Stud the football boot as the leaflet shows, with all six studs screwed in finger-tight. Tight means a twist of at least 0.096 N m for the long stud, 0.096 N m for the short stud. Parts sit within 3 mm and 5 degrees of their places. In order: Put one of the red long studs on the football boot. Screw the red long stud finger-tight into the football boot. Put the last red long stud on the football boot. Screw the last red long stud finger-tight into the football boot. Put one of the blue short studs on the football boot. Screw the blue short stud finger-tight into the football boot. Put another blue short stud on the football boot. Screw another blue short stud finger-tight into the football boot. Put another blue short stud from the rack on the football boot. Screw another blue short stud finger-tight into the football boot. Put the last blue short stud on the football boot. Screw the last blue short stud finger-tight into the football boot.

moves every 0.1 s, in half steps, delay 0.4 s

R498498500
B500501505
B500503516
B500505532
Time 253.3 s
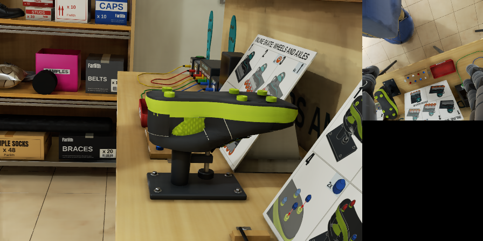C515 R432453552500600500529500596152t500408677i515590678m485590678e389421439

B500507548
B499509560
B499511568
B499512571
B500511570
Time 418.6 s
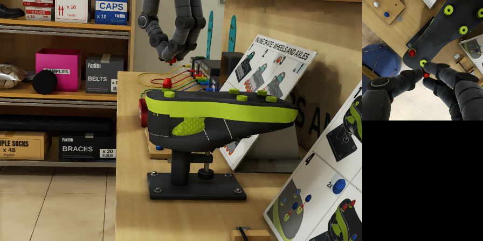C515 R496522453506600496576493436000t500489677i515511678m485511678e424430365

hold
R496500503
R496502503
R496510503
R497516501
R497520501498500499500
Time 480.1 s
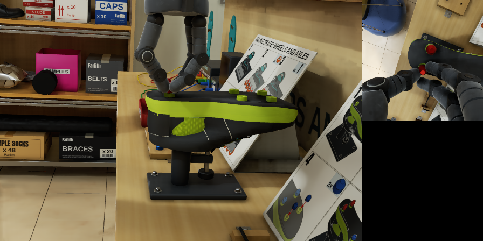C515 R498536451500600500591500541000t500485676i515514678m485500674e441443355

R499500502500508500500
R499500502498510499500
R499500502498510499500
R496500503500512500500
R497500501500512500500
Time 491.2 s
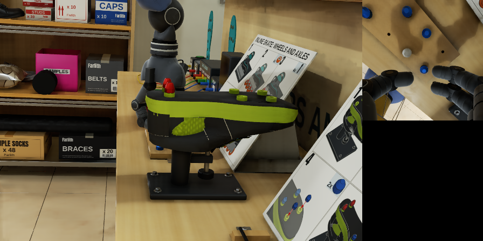C515 R492576505500600500577500436028t500474659i515524660m485525660e459438409

R497510501
R497510501
R499510502
R499510502
R499510502
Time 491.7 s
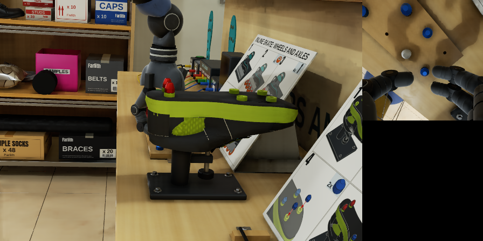C515 R492579505500600500577500436028t500474659i515524660m485525660e461439409

R497510501
R497510501
R499506502
R499504502
hold
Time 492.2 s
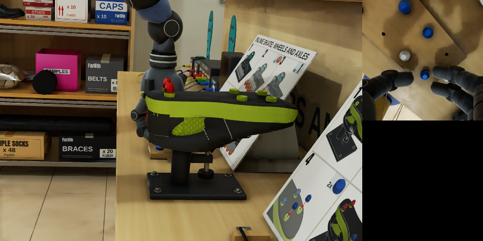C515 R492582505500600500577500436028t500474659i515524660m485525660e463441410

hold
R497500501
hold
hold
R499500502
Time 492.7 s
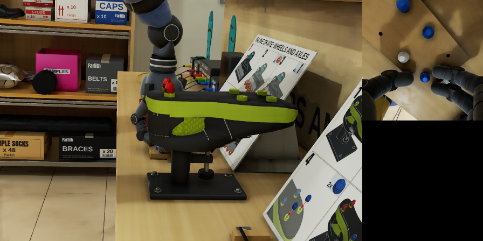C515 R492584505500600500577500436028t500474659i515524660m485525660e464442411

hold
hold
hold
hold
hold
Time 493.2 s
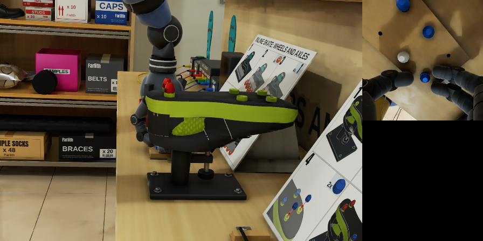C515 R492585505500600500577500436028t500474659i515524660m485525660e464442411

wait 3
Rt500504500i500496500m500496500
R497498501t500505500i500495500m500495500
Ri500495500m500495500
Rt500503500i500495500m500495500
R497496501t500503500i500495500m500495500
Rt500503500i500495500m500495500
R497498501t500504500i500495500m500495500
Rt500504500i500495500m500495500
Rt500504500i500495500m500495500
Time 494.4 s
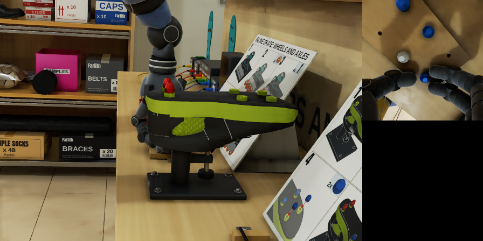C515 R492585505500600500577500436018t500479659i515519660m485520660e464442411

Rt500504500i500495500m500495500
Rt500500499i500495500m500499500
Rt500500499i500499499m500499499
Rt500502498i500498498m500498498
Rt500503498i500498498
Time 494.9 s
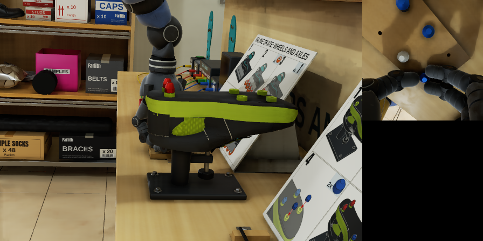C515 R492585505500600500577500436006t500484659i515513660m485512660e464442411

Ri500497498
Rt500503499
Rm500498499
hold
Ri500496498
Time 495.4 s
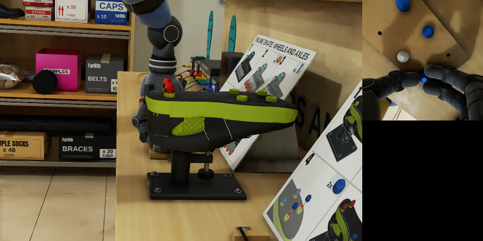C515 R492585505500600500577500436005t500485658i515512660m485511660e464442411

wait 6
R496496503
hold
R497494501
R497494501m500497499
R499492502i500497499
R500490500i500498500
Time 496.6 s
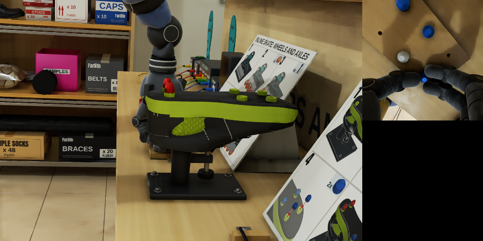C515 R492584505500600500577500436004t500485658i515512660m485511660e464442411

R498488499m500499500
R497486501
R497484501
R497498501t500501500i500499500m500499500
hold
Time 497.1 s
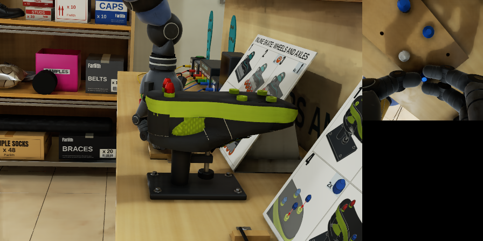C515 R492583505500600500577500436000t500487658i515509659m485509659e464441410

R499504502
Rt500501500i500499500m500499500
hold
hold
Rt500499500i500502500m500502500
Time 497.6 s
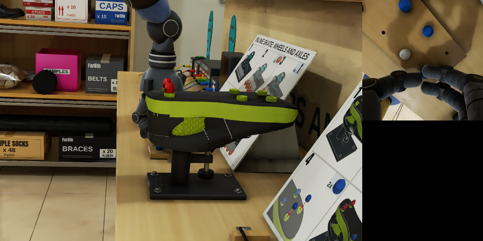C515 R492582505500600500577500436000t500488657i515508659m485508659e463441410

Rt500493501i500508501m500508501
Rt500488501i500514501m500514501
Rt500489501i500513500m500513501
Ri500509500
Ri500504500
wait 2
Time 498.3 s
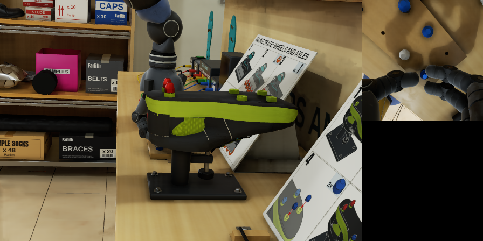C515 R492582505500600500577500436013t500481658i515516660m485516660e463441410

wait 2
R497500501
R497502501
R499504502
R499504502
R499502502
hold
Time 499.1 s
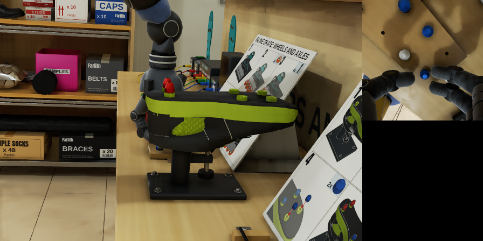C515 R492582505500600500577500436024t500476659i515522660m485522660e463441410

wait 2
R497500501
hold
R499500502
R502500501
hold
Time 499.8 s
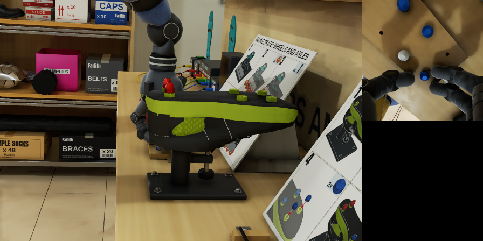C515 R492583505500600500577500436024t500476659i515522660m485522660e464442410

hold
R496500503
hold
hold
hold
R499500502
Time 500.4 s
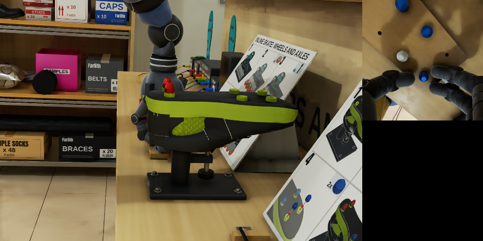C515 R492584505500600500577500436024t500476659i515522660m485522660e464442410

hold
R497500501
hold
R497500501
hold
hold
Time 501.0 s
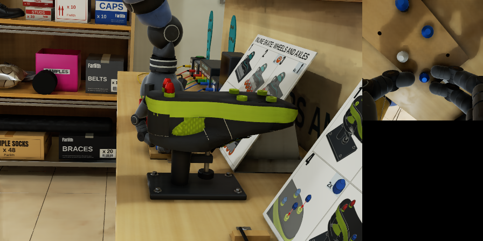C515 R492584505500600500577500436024t500476659i515522660m485522660e465442410

R499498502
hold
R499500502
hold
R497498501
R499498502
hold
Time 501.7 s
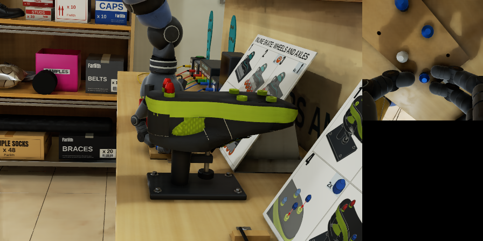C515 R492585505500600500577500436024t500476658i515522660m485522660e465442410

hold
R497498501
hold
Rt500503500i500498500m500498500
Rt500507500i500495500m500495500
hold
Ri500495500m500495500
Rt500503500i500495500m500495500
Ri500495500m500495500
Rt500503500i500495500m500495500
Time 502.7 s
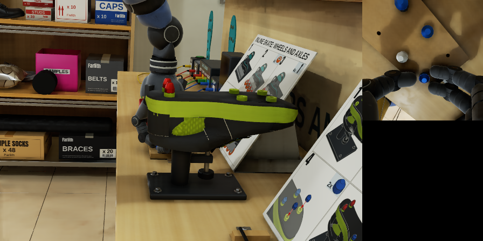C515 R492585505500600500577500436017t500480658i515520660m485519660e465442410

Rt500503500i500495500m500495500
Rt500499500i500495500m500499500
R499500502i500495500m500501500
Rt500501499i500499499m500499499
Rt500504499i500499499m500497499
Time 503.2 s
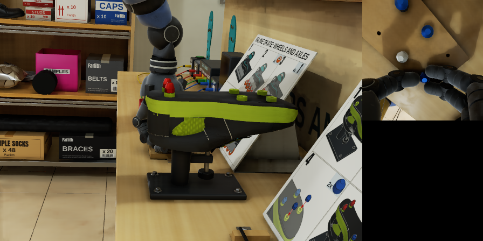C515 R492585505500600500577500436006t500484659i515513660m485513660e465442410

Rt500504498i500499498
Rm500497499
Ri500498499
Rt500503499
R497498501
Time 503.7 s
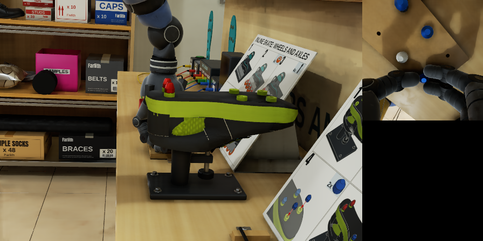C515 R492585505500600500577500436004t500484659i515511660m485512660e465442410

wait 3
R497496501
hold
R496496503
hold
hold
R497496501
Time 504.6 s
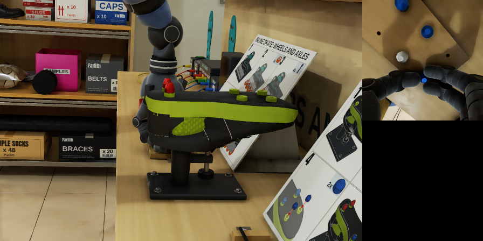C515 R492585505500600500577500436004t500485659i515511660m485511660e465442410

hold
R499496502
R499496502
hold
R497496501
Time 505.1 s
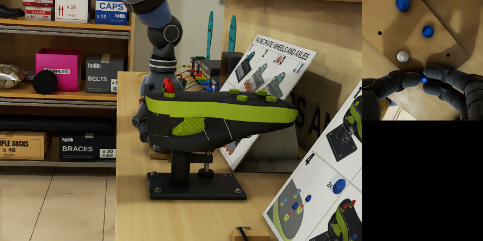C515 R492584505500600500577500436004t500485659i515511660m485511660e465442410

hold
hold
hold
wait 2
R497496501
hold
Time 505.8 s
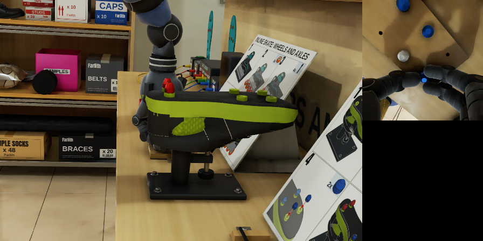C515 R492584505500600500577500436004t500485659i515511660m485511660e464442410

R497496501
R497496501
hold
R499496502
hold
hold
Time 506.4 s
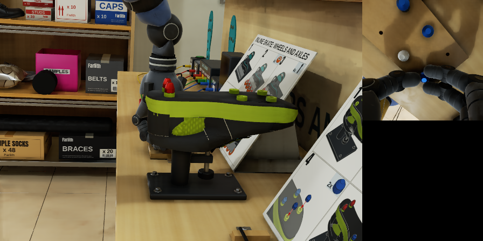C515 R492583505500600500577500436003t500485659i515511660m485511660e464442410

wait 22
R497496501
hold
hold
R499496502
R499494502
R499492502
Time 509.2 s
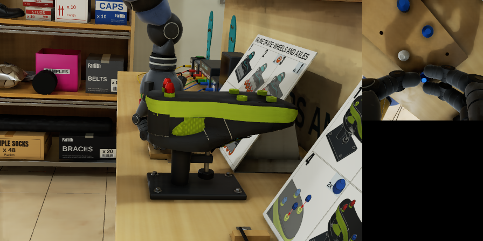C515 R492583505500600500577500436003t500485658i515511660m485511660e464442410

R497490501
R497490501
R497488501
R499488502
R499486502
R499486502
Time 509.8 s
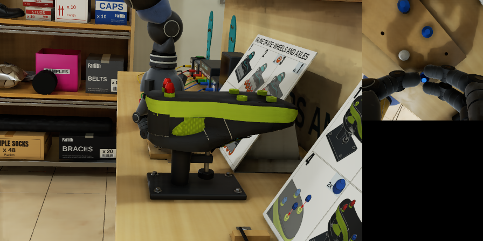C515 R492582505500600500577500436003t500485658i515511660m485511660e463441409

R499488502
R499492502
Rt500502499i500498499m500498499
Rt500502499i500498499m500498499
Rt500503499i500498499m500497499
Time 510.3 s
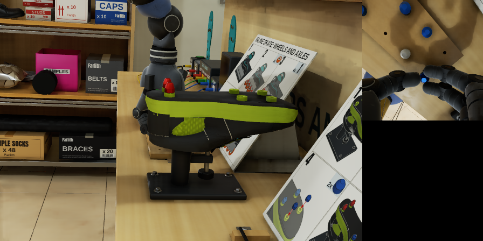C515 R492579505500600500577500436003t500485658i515511660m485511660e462440409

hold
Ri500498500
Rt500501500m500499500
Rt500501500i500498500m500499500
Ri500499500
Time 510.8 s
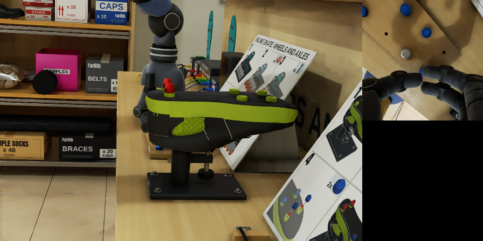C515 R492578505500600500577500436000t500489657i515508658m485507658e462440408

Rt500498501i500503501m500503501
R497498501t500493501i500509501m500508501
Rt500491502i500511502m500511502
Ri500509501
Rt500496501
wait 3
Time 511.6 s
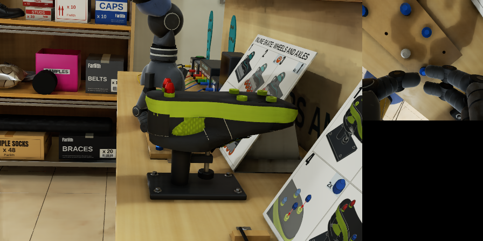C515 R492578505500600500577500436008t500484658i515514660m485514660e462440408

R499500502499500497500
R499502502497500496500
R498506504
R498510504
R497514501
R497514501
R497512501
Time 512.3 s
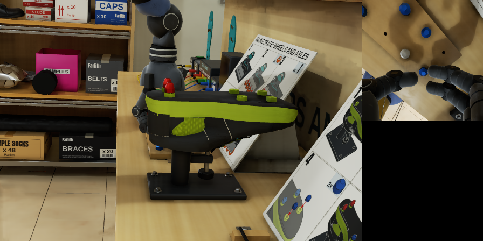C515 R492579505502600499577498436014t500481659i515518660m485517660e461440409

R496508503
R498506504
R498504504
hold
R497500501
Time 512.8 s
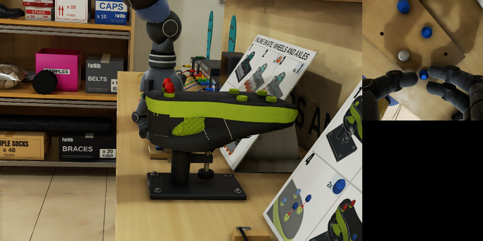C515 R492582505502600499576498436014t500481659i515518660m485517660e463441411

hold
hold
hold
hold
R497500501
hold
